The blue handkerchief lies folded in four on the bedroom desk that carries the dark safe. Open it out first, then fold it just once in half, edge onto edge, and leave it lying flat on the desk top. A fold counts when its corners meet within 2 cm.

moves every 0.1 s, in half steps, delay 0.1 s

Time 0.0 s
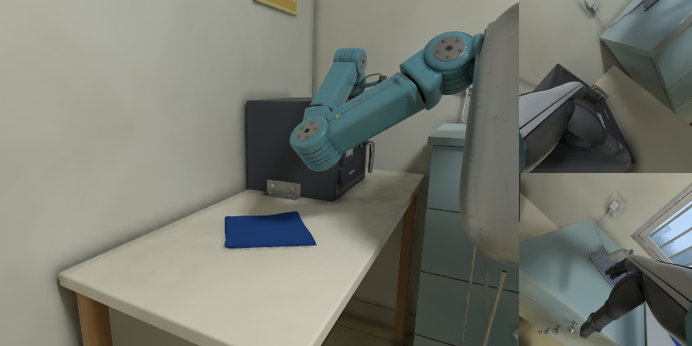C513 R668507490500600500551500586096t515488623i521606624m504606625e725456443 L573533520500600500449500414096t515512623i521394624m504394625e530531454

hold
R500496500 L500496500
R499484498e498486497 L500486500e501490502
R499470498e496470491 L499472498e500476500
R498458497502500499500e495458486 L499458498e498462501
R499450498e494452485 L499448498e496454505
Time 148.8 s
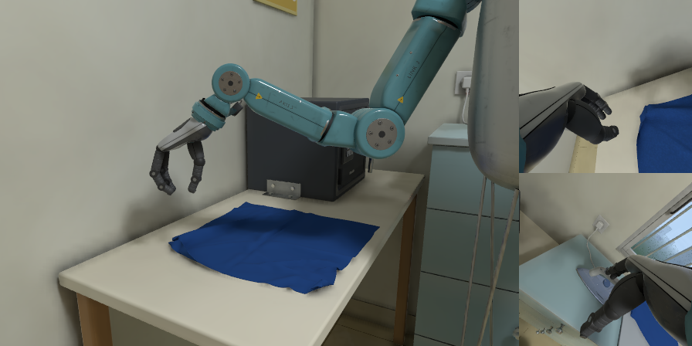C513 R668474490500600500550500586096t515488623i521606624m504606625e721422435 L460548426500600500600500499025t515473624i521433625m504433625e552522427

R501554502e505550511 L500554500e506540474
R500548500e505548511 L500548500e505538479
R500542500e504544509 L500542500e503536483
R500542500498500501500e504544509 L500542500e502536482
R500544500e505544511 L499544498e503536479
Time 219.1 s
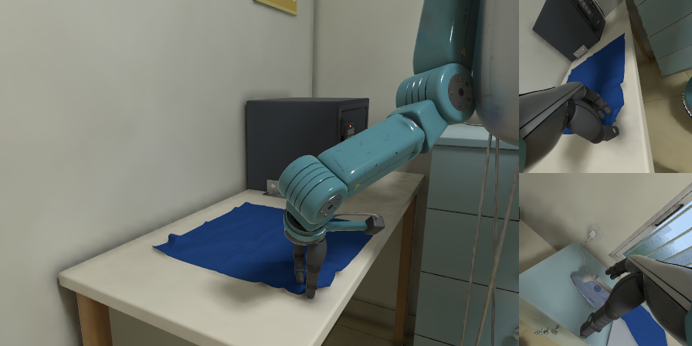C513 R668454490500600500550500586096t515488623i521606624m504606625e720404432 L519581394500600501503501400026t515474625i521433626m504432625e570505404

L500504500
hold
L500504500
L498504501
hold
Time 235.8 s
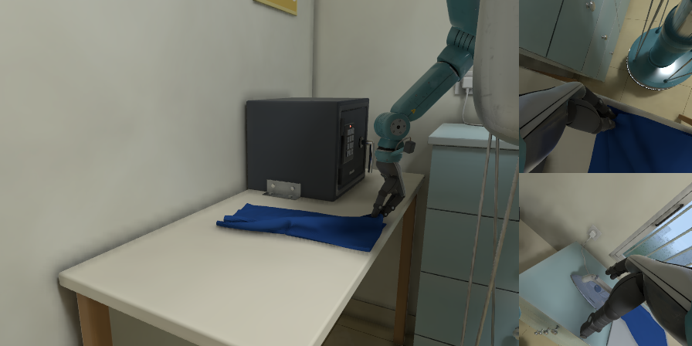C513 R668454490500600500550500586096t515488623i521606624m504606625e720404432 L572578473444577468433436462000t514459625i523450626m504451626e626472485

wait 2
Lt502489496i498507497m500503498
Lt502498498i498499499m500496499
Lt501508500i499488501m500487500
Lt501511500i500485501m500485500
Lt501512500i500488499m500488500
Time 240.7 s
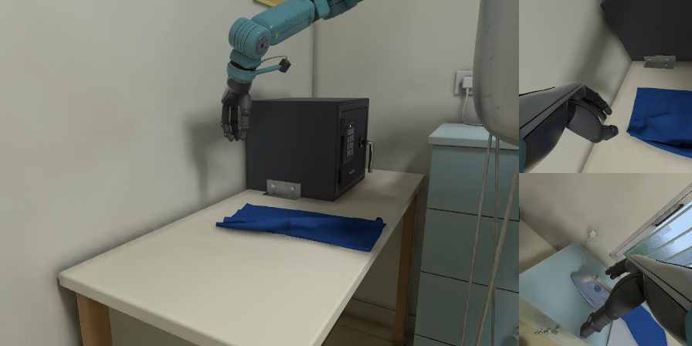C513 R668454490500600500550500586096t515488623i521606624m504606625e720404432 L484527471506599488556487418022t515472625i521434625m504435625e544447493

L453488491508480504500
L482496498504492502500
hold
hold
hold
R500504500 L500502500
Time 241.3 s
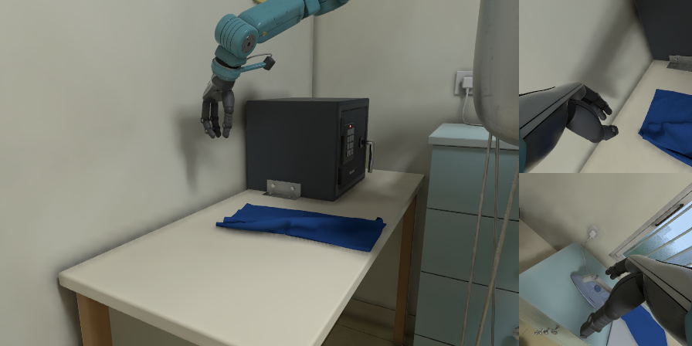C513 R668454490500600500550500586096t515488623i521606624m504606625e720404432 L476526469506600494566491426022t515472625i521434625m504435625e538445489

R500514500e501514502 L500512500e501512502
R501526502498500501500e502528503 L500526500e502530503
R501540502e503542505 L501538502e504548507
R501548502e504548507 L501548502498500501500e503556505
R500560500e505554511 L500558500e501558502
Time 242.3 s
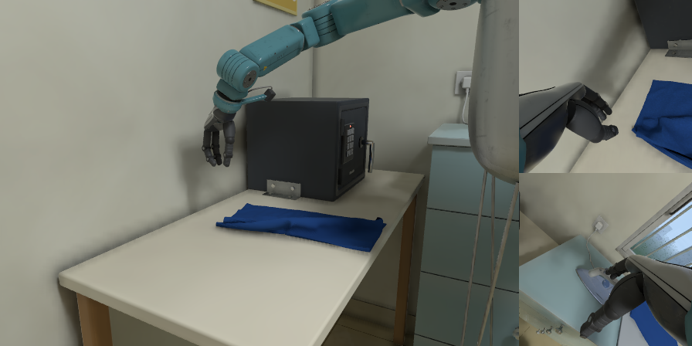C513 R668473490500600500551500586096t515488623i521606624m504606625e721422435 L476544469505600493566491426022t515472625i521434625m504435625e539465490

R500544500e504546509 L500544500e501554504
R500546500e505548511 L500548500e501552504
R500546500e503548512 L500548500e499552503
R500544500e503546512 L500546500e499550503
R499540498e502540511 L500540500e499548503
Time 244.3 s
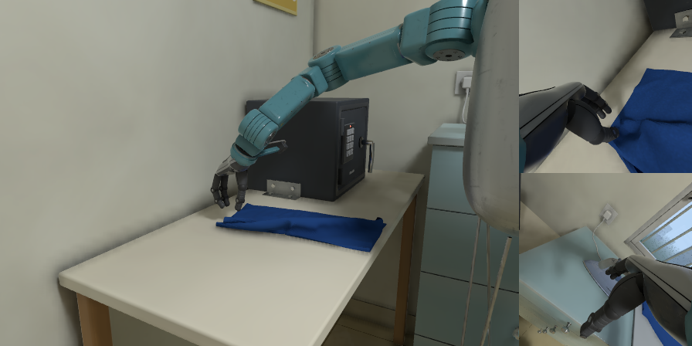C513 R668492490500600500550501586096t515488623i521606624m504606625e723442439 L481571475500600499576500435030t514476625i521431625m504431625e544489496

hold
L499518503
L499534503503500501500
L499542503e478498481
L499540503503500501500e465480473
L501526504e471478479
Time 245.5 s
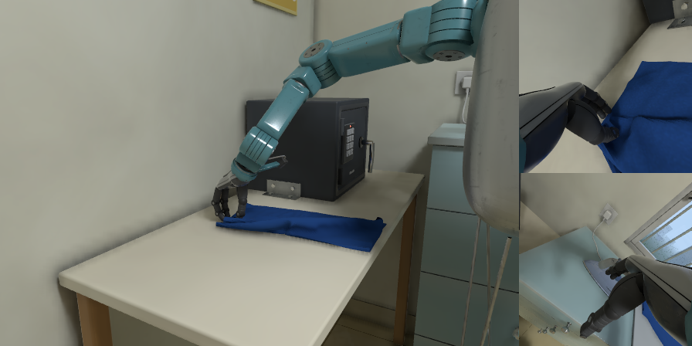C513 R668492490500600500550501586096t515488623i521606624m504606625e723442439 L481580476500600501576501435030t514476625i521431625m504431625e538487491

hold
hold
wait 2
L500502500
hold
hold
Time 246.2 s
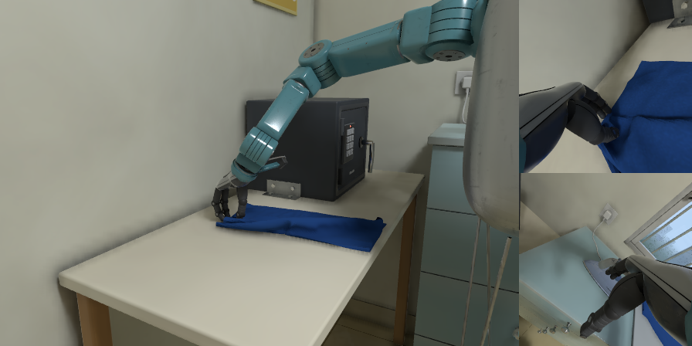C513 R668492490500600500550501586096t515488623i521606624m504606625e723442439 L481581476500600501576501435030t514476625i521431625m504431625e538487491

hold
L502500499t501493500i500504500m500505500e495494496
L503502498e495492496
L504502495i500504500m500505500e495490496
L504500495t500495500i500504500m500505500e495492496
L504500495t500495500i500504500m500505500e495488496
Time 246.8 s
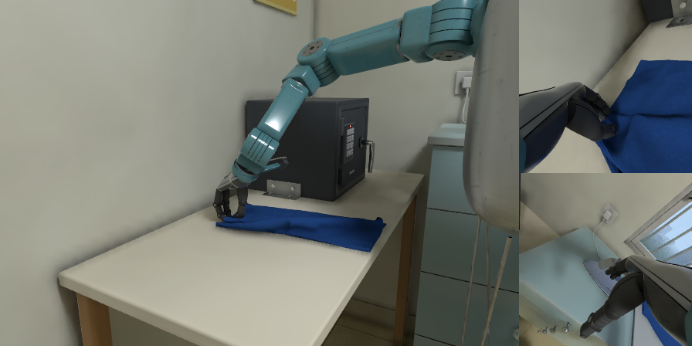C513 R668492490500600500550501586096t515488623i521606624m504606625e723442439 L481581475500600501576501435018t515469625i521435625m504436625e537486490

L505500497t500495500i500504500m500505500e490486492
L503500498t500495500i500504500m500505500e490486492
L502500496t500495500i500504500m500505500e495492496
L504500495t500495500i500505500m500505500e499494498
L505500497t500495500i500505500m500506500e494490495
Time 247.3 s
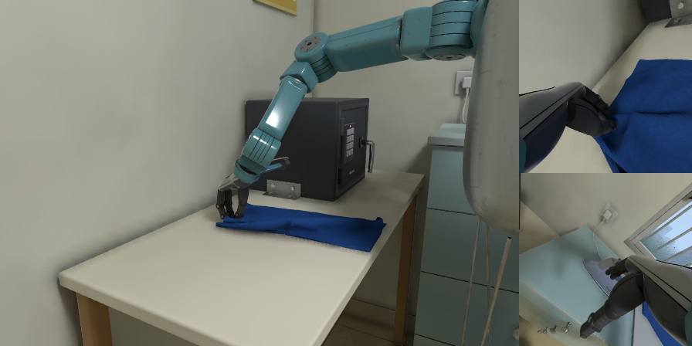C513 R668492490500600499550501586096t515488623i521606624m504606625e723442439 L482581474500600501576501435004t516462625i521442625m504444626e535483489

Lt499494500i500505500m500506500e494494495
Lt499494500i500505500m500506500
Lt500494499i500506499m500505499
Li500507499
Lm500503499
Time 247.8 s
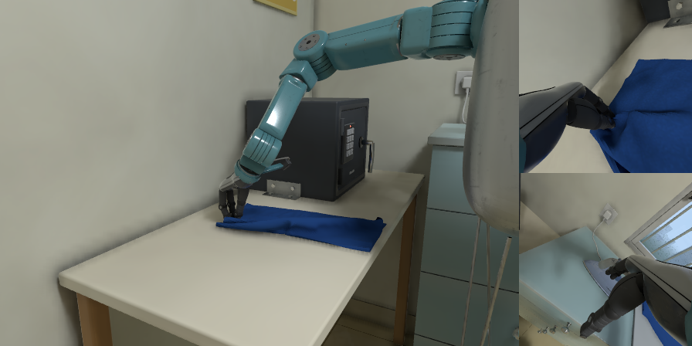C513 R668492490500600500550501586096t515488623i521606624m504606625e723442439 L483581474500600501576501435000t515458626i522446626m504451626e534482488

Lt501490497i499505498
Lt501486496i498507497m500503498
Lt502482494i498509496m501504497
Lm501504498
hold
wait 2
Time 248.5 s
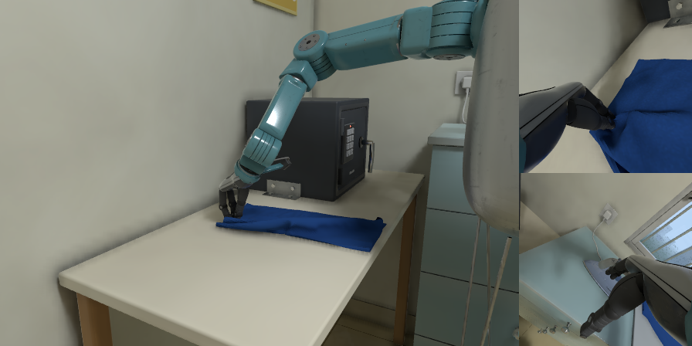C513 R668492490500600500550501586096t515488623i521606624m504606625e723442439 L483581474500600501576501435000t514459626i521448626m505453625e534482488

L503484501497502499500e511496512
L506468501495502496500e520488523
L507460503494504495500e521484524
L505464504494504495500e519488521
L504478502e516496516
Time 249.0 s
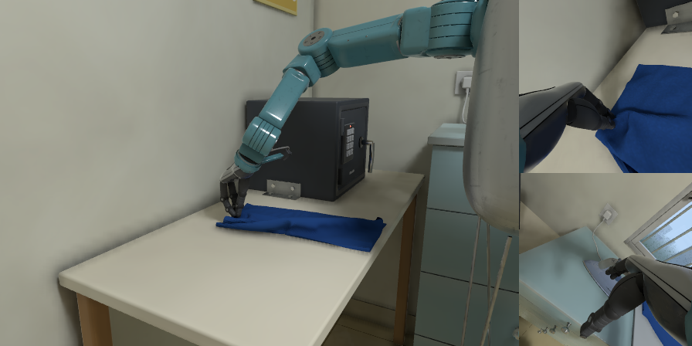C513 R668492490500600500550501586096t515488623i521606624m504606625e723442439 L484575474502600498575497434000t514459626i521448626m505453625e537480492

hold
hold
hold
hold
L512472507493510493500
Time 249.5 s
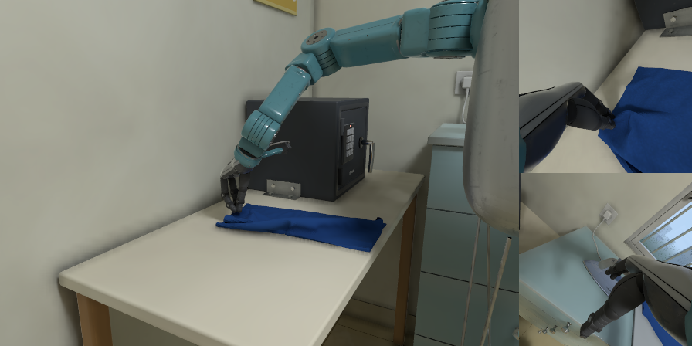C513 R668492490500600500550501586096t515488623i521606624m504606625e723442439 L484573474503600497574496433000t514459626i521448626m505453625e539479494

L523444513487520487500
L529432521484524484500
L527438525483526482500
L521454534482526484500
L514472541481528486500
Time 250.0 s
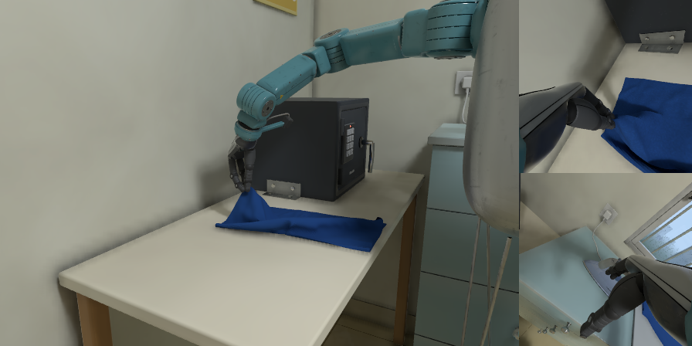C513 R668492490500600500550501586096t515488623i521606624m504606625e723442439 L490559478513598483559479422000t514459626i521448626m505453625e548478501

L509486549479528487500
L505496554479528487500
L500512558483524490500
L496528558486522493500
L496540558487520495500
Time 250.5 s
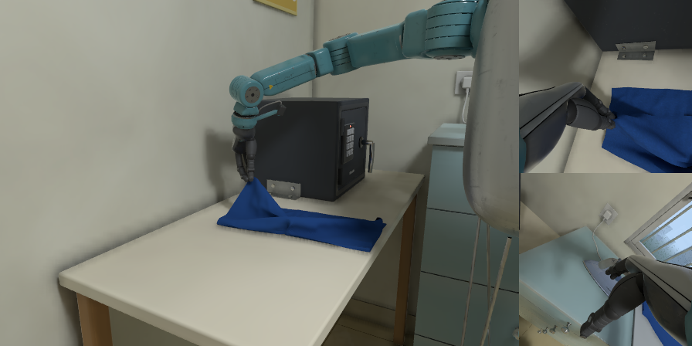C513 R668492490500600500550501586096t515488623i521606624m504606625e723442439 L492558491516592463537460416000t514459626i521448626m505453625e554480504

L495546554488518496500
L495546547491516497500
L495544539492514498500
L495542532493510497500
L496542527494508499500
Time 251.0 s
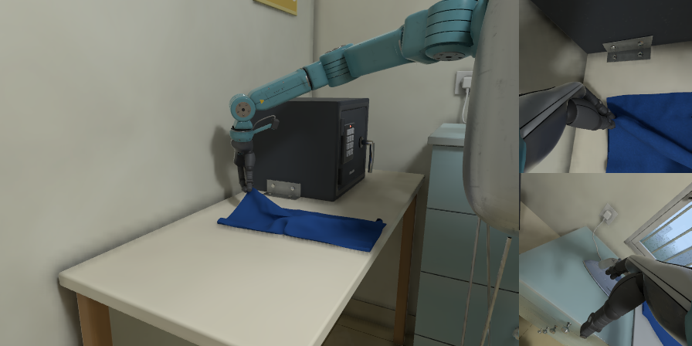C513 R668492490500600500550501586096t515488623i521606624m504606625e723442439 L491570503513587452523450417000t514459626i521448626m505453625e552487502

L497542524496506498500
L499540523497506499500
L497524514
hold
L500500500
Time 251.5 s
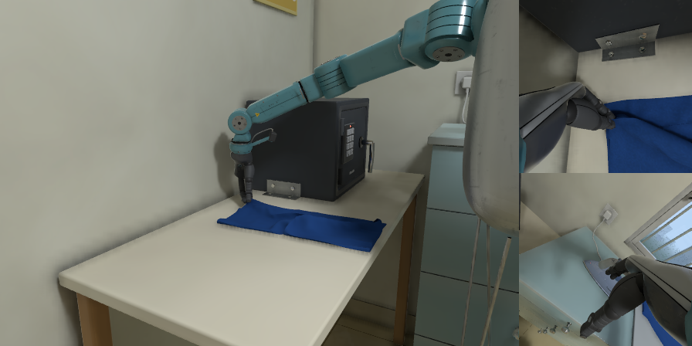C513 R668492490500600500550501586096t515488623i521606624m504606625e723442439 L490578508512585448519447417000t514459626i521448626m505453625e548494498

hold
hold
hold
L498502511497502499500
L495504521493502497500
L491504523492500498500
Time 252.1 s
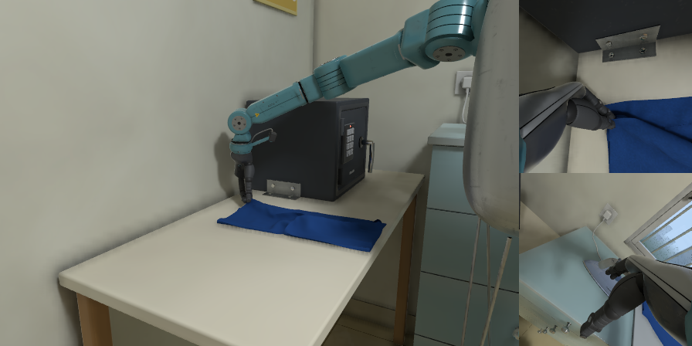C513 R668492490500600500550501586096t515488623i521606624m504606625e723442439 L490578509512584447518446418000t514459626i521448626m505453625e548495498

L492502520493500500500
L496500512
L499500506499500498500
hold
hold
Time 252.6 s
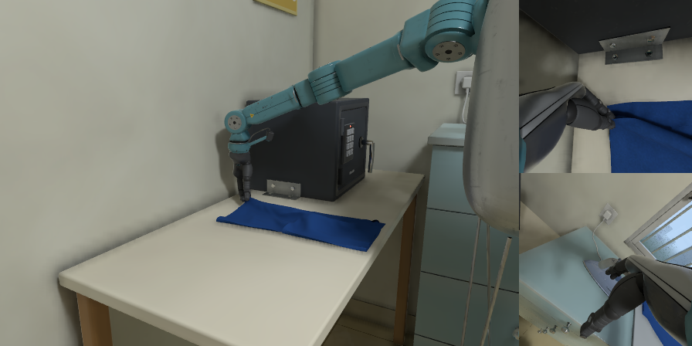C513 R668492490500600500550501586096t515488623i521606624m504606625e723442439 L488578512513582444517442420000t514459626i521448626m505453625e543498493

hold
hold
L505474479500504500500e532490529
L511446459501508502500e555474552
L513428452504508502500
L514430449503510501500
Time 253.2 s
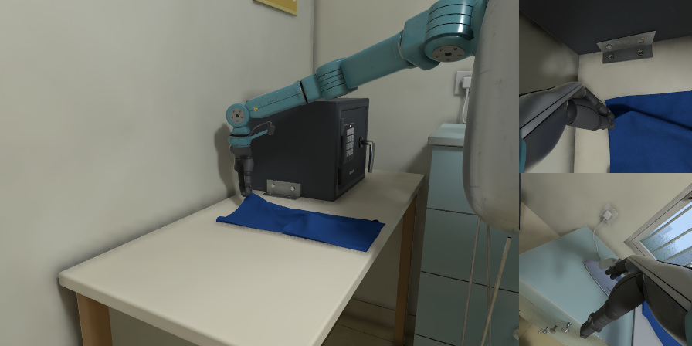C513 R668492490500600499550501586096t515488623i521606624m504606625e723442439 L490572507510582444515443419000t514459626i521448626m505453625e549495498

L513434445500512500500
L514440442500512500500
L516444441500514500500
L515448437500516500500
L515452437499516498500
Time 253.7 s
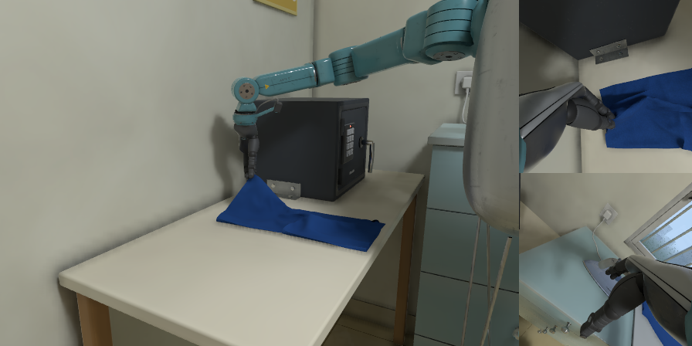C513 R668492490500600499551501586096t515488623i521606624m504606625e723442439 L493556493503584445506445417000t514459626i521448626m505453625e557487505

L515452437499516498500
L515452437501516497500
L514456439502516499500
L510472462
L504490485
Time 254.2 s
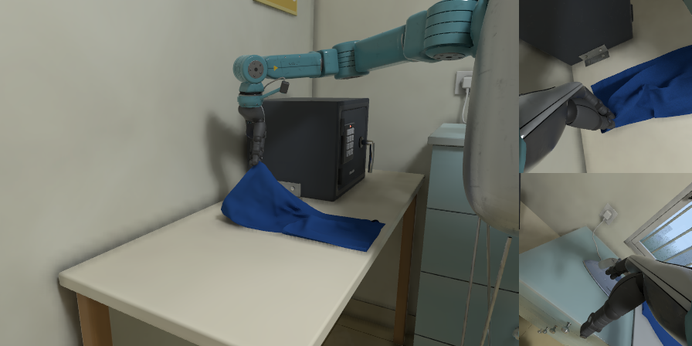C513 R668492490500600500550501586096t515488623i521606624m504606625e723442439 L497544477496584447494446416000t514459626i521448626m505453625e559484506

hold
L500502500497500499500
L500500500
hold
hold
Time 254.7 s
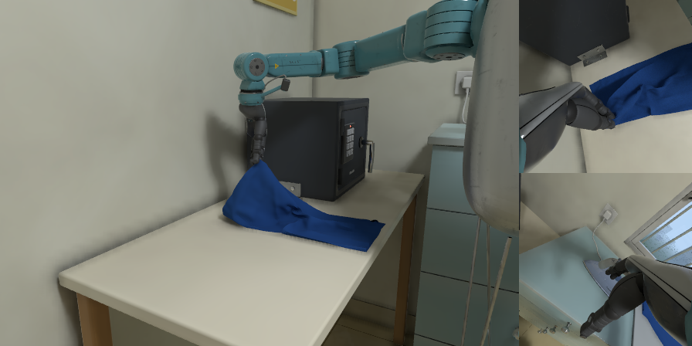C513 R668492490500600500550501586096t515488623i521606624m504606625e723442439 L497543476496584446494445416000t514459626i521448626m505453625e559484507

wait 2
L496500493506486501500
L493502486511474505500
L489502481513468505500
L490502482514468507500
L490500482514468507500
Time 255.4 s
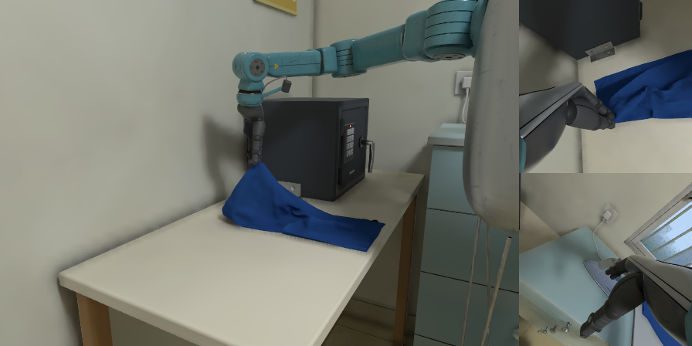C513 R668492490500600500550501586096t515488623i521606624m504606625e723442439 L496544474501587450507450413000t514459626i521448626m505453625e556482506

L492500481513468505500
L492502481513468505500
L492502481513468505500
L492502481513468505500
L492502481514468507500
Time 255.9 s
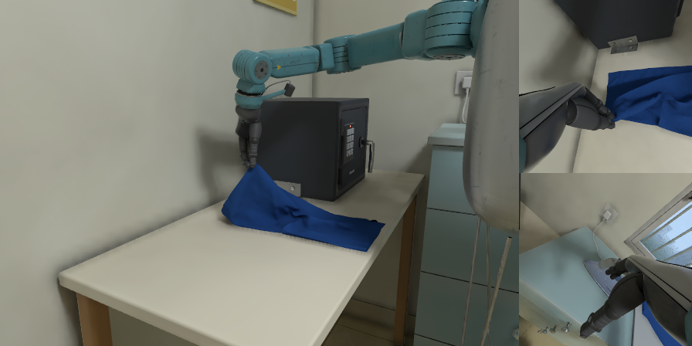C513 R668492490500600500550501586096t515488623i521606624m504606625e723442439 L494544470509593463535462414000t514459626i521448626m505453625e552480504

L490502482514468507500
L492502481513468505500
L492502481513468505500
L492502481513468505500
L492502481513468505500
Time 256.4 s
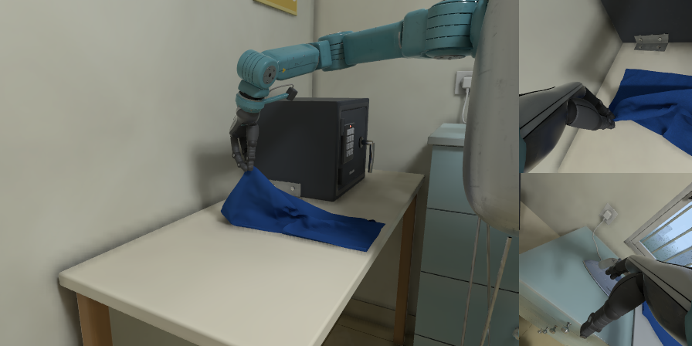C513 R668492490500600500550501586096t515488623i521606624m504606625e723442439 L492545466513597478560475424000t514459626i521448626m505453625e549478501

L493500483512470507500
L497500488508480504500
hold
hold
hold
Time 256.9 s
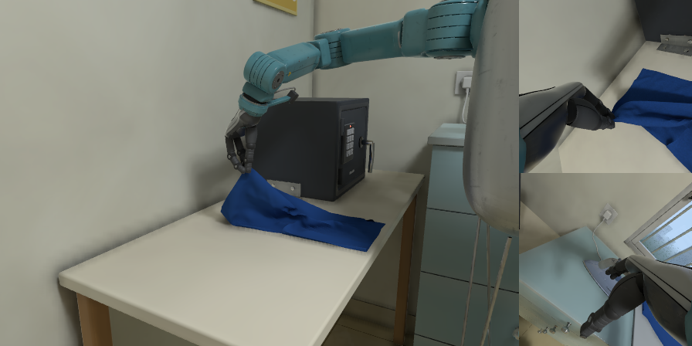C513 R668492490500600500550501586096t515488623i521606624m504606625e723442439 L491545463512599489576484436000t514459626i521448626m505453625e547477500

hold
L495516525495512496500
L492532552492526491500
L490540567489532488500
L491536569488530489500
L495532571486528490500
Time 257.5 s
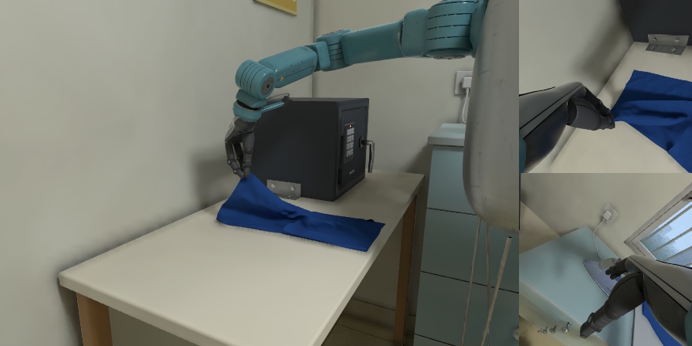C513 R668492490500600500550501586096t515488623i521606624m504606625e723442439 L489550471515597482565477427000t514459626i521448626m505453625e548478501

L499530573484528491500
L500530575484528491500
L502532574483528490500
L501534569484524491500
L501536565487520495500
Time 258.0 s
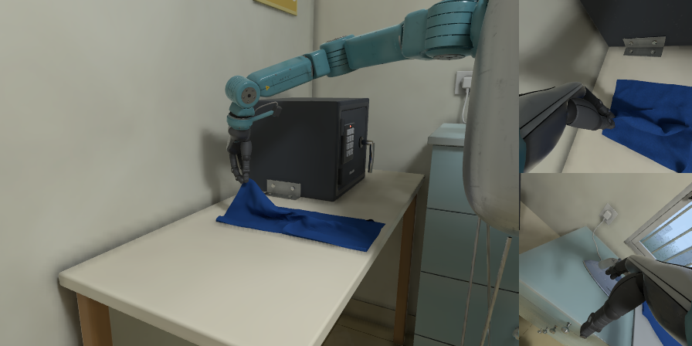C513 R668492490500600500550501586096t515488623i521606624m504606625e723442439 L489559489518592465542461418000t514459626i521448626m505453625e551481503

L500538560488518496500
L500538558489518495500
L500538553491516497500
L501538548491512497500
L501538540492510498500
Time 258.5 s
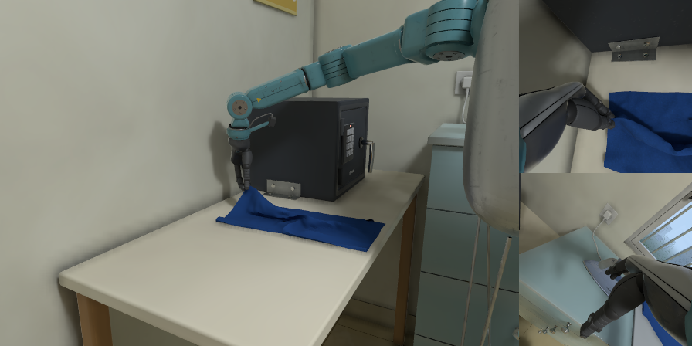C513 R668492490500600500550501586096t515488623i521606624m504606625e723442439 L489568504515586452526449418000t514459626i521448626m505453625e550488501

L501536533493508497500
L500536532494508499500
L500534529494508499500
L501522519
hold
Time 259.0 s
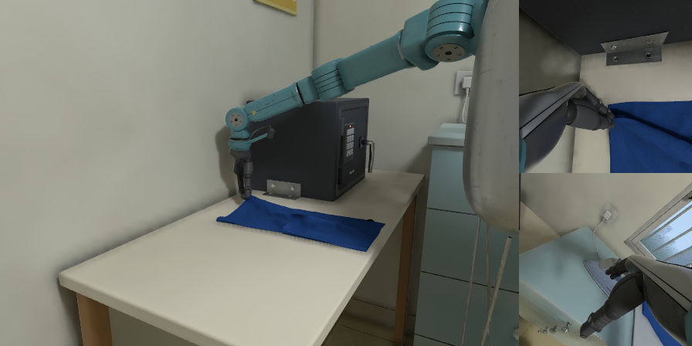C513 R668492490500600500550501586096t515488623i521606624m504606625e723442439 L489577513513582444518443420000t514459626i521447626m505453625e545497494

hold
hold
hold
Lt502485496i500507497m500502499
Lt502496498i500500498m499495499
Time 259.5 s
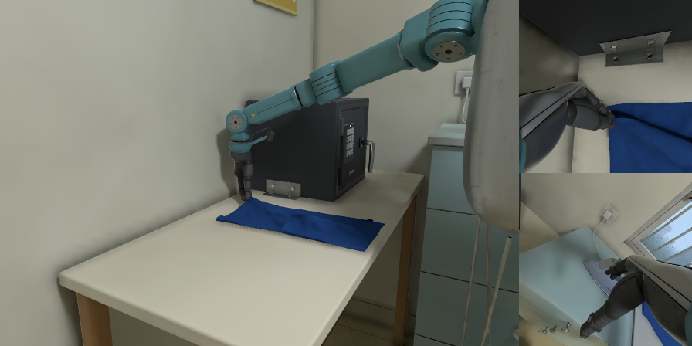C513 R668492490500600500550501586096t515488623i521606624m504606625e723442439 L489578514512582444518443420000t514459626i521447626m505453625e544498493

Lt501508499i500490501m499485502
Lt501513499i499489499m500488501
Lt501515499i500489499m500489500
Lt500508500i500495499
Li500499500
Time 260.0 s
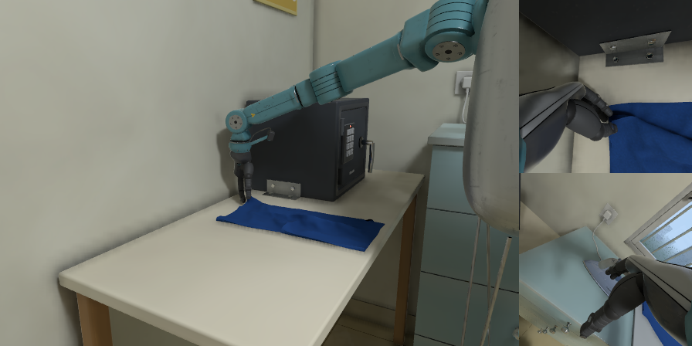C513 R668492490500600500550501586096t515488623i521606624m504606625e723442439 L489578514512582444518443420018t515470624i521436625m504438626e544498493

hold
Lt500499500
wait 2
L502488513
L503474522500498500500e505498504
L505456514506494501500
L505442497512488504500
